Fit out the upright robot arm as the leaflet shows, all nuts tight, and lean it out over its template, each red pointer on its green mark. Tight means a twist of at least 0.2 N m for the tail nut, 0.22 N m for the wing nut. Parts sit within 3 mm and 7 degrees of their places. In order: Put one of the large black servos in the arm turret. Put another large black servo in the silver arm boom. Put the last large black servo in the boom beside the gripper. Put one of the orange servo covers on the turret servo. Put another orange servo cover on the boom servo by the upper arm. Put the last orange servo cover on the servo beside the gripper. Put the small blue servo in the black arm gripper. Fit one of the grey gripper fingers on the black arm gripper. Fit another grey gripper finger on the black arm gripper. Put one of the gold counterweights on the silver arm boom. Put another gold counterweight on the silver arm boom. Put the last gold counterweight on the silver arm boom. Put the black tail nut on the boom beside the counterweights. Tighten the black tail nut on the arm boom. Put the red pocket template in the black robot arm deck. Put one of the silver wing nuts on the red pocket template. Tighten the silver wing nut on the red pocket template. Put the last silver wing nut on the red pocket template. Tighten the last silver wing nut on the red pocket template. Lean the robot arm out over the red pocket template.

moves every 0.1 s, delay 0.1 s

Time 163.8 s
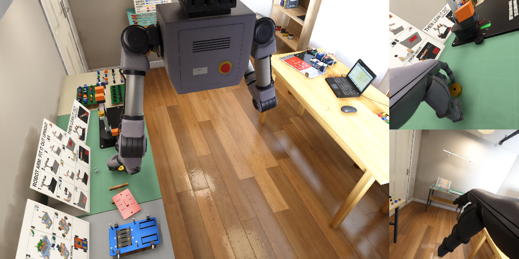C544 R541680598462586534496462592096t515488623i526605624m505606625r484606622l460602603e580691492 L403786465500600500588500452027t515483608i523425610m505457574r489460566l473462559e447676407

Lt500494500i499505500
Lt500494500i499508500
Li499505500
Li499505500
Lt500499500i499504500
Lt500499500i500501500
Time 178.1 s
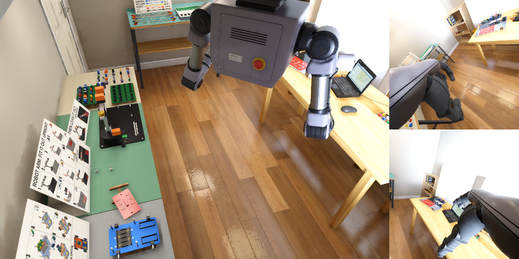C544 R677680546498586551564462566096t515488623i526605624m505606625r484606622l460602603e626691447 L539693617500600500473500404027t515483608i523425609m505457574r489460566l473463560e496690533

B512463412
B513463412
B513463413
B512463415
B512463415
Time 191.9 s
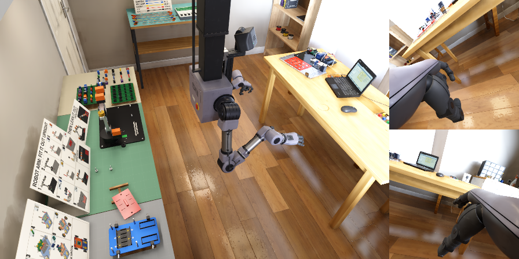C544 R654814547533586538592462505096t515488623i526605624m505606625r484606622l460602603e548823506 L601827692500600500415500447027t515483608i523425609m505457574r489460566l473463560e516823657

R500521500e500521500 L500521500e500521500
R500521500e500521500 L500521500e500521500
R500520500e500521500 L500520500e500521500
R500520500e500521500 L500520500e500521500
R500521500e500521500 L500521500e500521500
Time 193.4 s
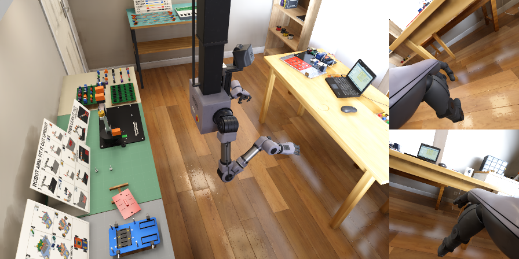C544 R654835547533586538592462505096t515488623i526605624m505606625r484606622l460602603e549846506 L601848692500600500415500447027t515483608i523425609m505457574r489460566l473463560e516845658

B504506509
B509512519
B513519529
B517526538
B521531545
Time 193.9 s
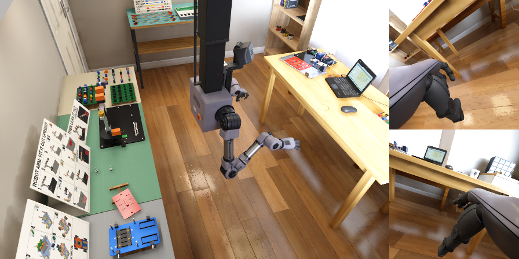C544 R658835562531586540592462511096t515488623i526605624m505606625r484606622l460602603e555846513 L595848703500600500419500442027t515483608i523425609m505457574r489460566l473463560e514845663

B524537553
B527542561
B529546567
B531551573
B533554577
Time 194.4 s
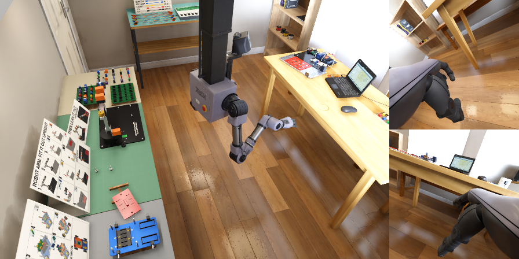C544 R664835616522586546587462531096t515488623i526605624m505606625r484606622l460602603e572846544 L572848741500600500433500426027t515483608i523425609m505457574r489460566l473463560e502845683

B534556581
B535557582
B535559584
B534557582
B534557583
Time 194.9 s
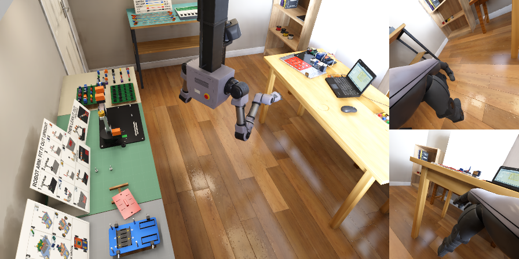C544 R652835693507586550574462555096t515488623i526605624m505606625r484606622l460602603e585846595 L527848784500600500458500409027t515483608i523425609m505457574r489460566l473463560e478845707

B534555580
B533554577
B531550573
B529547569
B527542561
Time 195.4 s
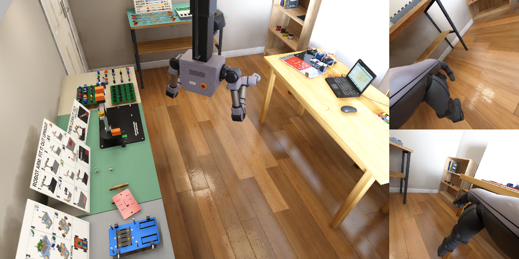C544 R619835758492586550555462574096t515488623i526605624m505606625r484606622l460602603e583846647 L474848810500600500486500401027t515483608i523425609m505457574r489460566l473463560e448845723

B524537554
B521531546
R502500498 B517526539
B513520530
B509514520
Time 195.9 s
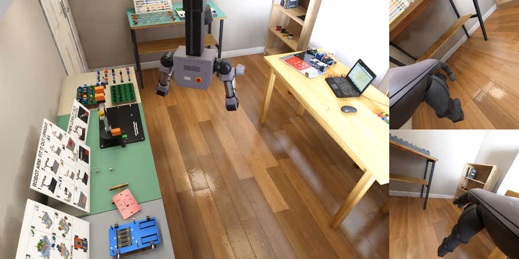C544 R591835793483586548541462583096t515488623i526605624m505606625r484606622l460602603e574846679 L438848818500600500504500400027t515483608i523425609m505457574r489460566l473463560e427845728

B505507511
B504502504
B507499502
B515497503
B524495506
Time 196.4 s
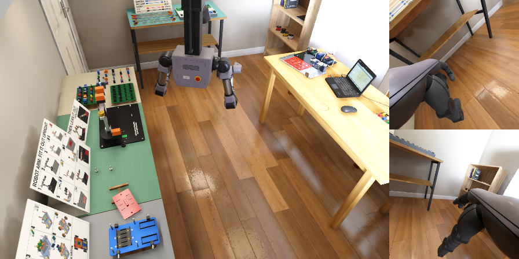C544 R586835798482586547539462584096t515488623i526605624m505606625r484606622l460602603e572846687 L433848819500600500507500400027t515483608i523425609m505457574r489460566l473463560e423845729

B532494508
B540494510
B546493511
B551492513
B558490514
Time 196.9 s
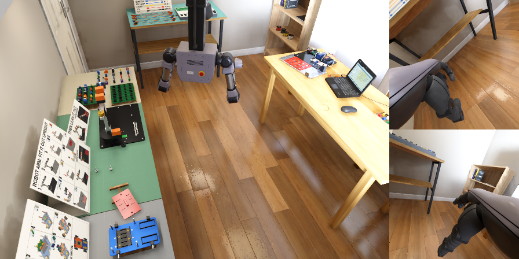C544 R589835821480586547536462585096t515488623i526605624m505606625r484606622l460602603e578846706 L436848836500600500510500401027t515483608i523425609m505457574r489460566l473463560e428845744

B562490515
B566489516
B568489517
B571488518
B571488518
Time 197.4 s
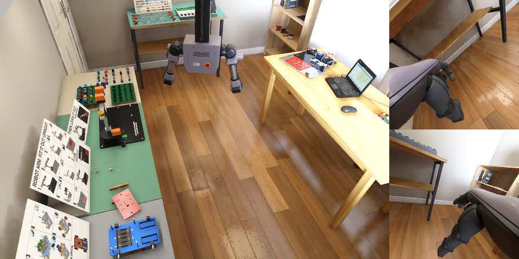C544 R593835859478586546531462587096t515488623i526605624m505606625r484606622l460602603e589846743 L439848866500600500516500401027t515483608i523425609m505457574r489460566l473463560e437845772

B571488518
B571489518
B569489517
B567489517
B563489516
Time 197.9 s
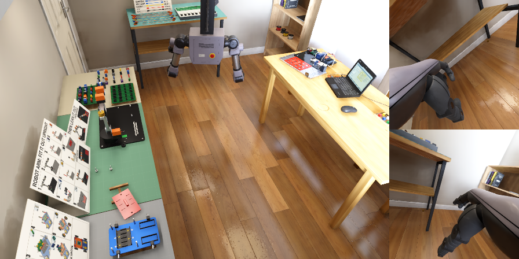C544 R595835901475586544525462589096t515488623i526605624m505606625r484606622l460602603e598846785 L441848898500600500523500403027t515483608i523425609m505457574r489460566l473463560e444845804

B557490514
B553491513
B546492511
B540493510
B533495508
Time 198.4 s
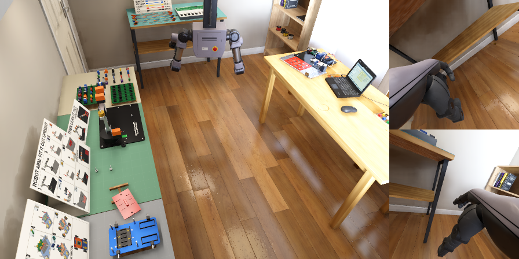C544 R595835934472586543521462590096t515488623i526605624m505606625r484606622l460602603e604846819 L441848922500600500527500404027t515483608i523425609m505457574r489460566l473463560e449845830

B526496507
B517497504
B509498502
hold
hold
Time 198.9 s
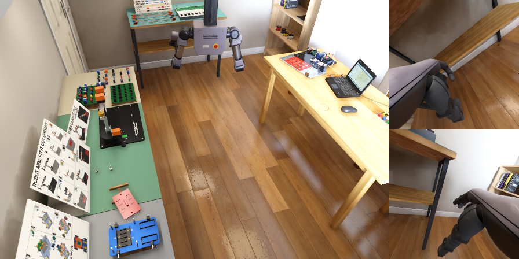C544 R594835945472586542519462590096t515488623i526605624m505606625r484606622l460602603e606846832 L440848931500600500529500404027t515483608i523425609m505457574r489460566l473463560e451845840

hold
hold
hold
hold
hold
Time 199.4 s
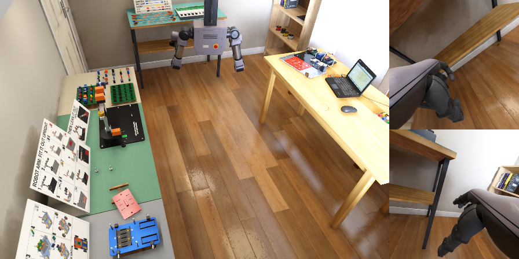C544 R594835944472586542519462590096t515488623i526605624m505606625r484606622l460602603e606846832 L440848931500600500529500404027t515483608i523425609m505457574r489460566l473463560e451845840

hold
Lt504498501i500496502m500500501
Lt526483504i502482507m500501515r500501506l500500501
Lt545462497i503461506m500471545r500493531l501501513
Lt546442481i506444490m500419544r497453553l496478539
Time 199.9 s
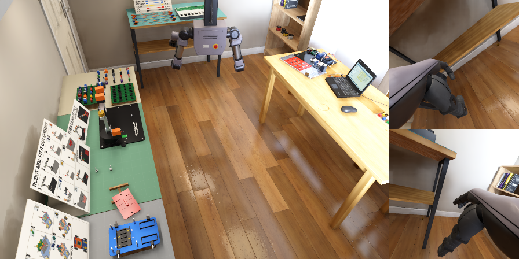C544 R594835944472586542519462590096t515488623i526605624m505606625r484606622l460602603e606846832 L440848931500600500529500404024t531475612i524413615m505458584r489461570l473463560e451845840

Lt522434466i505452481m500398514r492402529l487435537
Lt497448468i503474484m500422487r492409503l483419512
Li501490491m500466482
Lt489489494m500490491
Lt493495498m500494493r499493493l498493493
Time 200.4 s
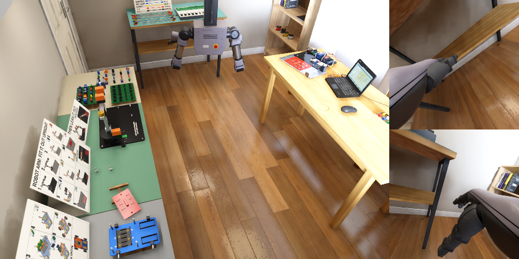C544 R594835944472586542519462590096t515488623i526605624m505606625r484606622l460602603e606846832 L440848931500600500529500404029t560399576i530358598m505352608r481363604l457384591e451845840

L499504496500499500500l499496496
L497510489499498500500r500496496l499497497
L493520479499496500500r500498498
L490529470498494501500t501500500r500498499
L488535464498492501500r500498499
